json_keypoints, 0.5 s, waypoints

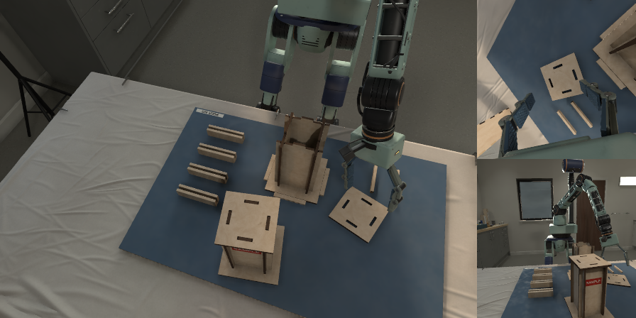R 580 288 98, 29 21 -93, -40 -86 -31, 107. Base. Camera 999 157 838, -47 -25 -85, -36 93 -8
{"arm": {"points": [545.1, 263.5, 209.8, 605.2, 342.9, 117.6, 554.4, 233.3, 77.7]}, "base": [0.0, 0.0, 0.000]}

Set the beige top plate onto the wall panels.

{"arm": {"points": [590.5, 277.9, 189.0, 621.3, 351.1, 75.6, 572.2, 222.4, 63.5]}, "base": [0.0, 0.5, 0.000]}
